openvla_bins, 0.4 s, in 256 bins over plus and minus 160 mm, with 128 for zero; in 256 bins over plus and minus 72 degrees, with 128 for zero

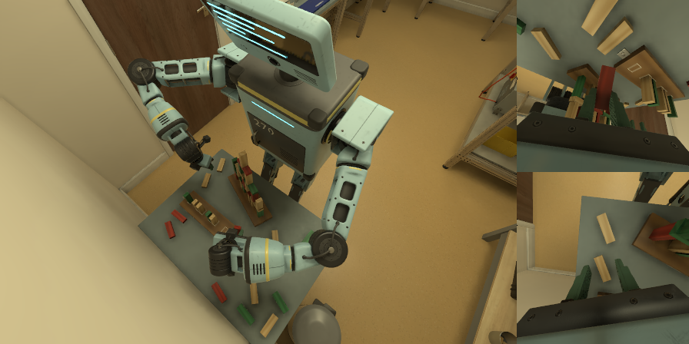R -237 -27 1057, 12 28 95, 94 28 -20, 44. L -81 229 890, 14 -13 98, -98 -15 12, 24. Base. Camera 1009, -3 -50 -87

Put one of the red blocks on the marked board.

128 128 128 128 128 128 102 101 123 141 151 87 69 35 128 128 128
